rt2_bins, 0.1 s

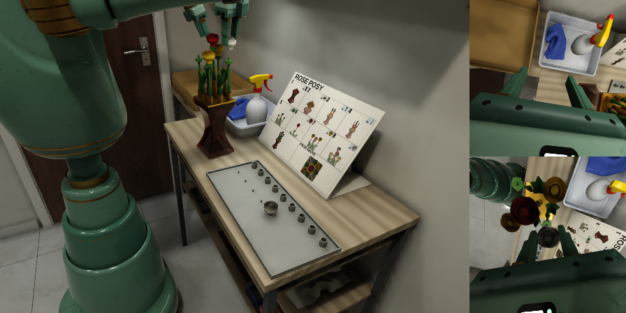R 490 -62 1205, -4 10 -99, 91 42 0, 37. L 566 261 1162, 38 -4 -93, -12 -99 0, 70. Base. Camera -7 -906 1393, 45 72 -53, 85 -52 1

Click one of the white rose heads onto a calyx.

0 127 129 122 128 128 128 191 128 128 128 128 128 128 92 128 128 128
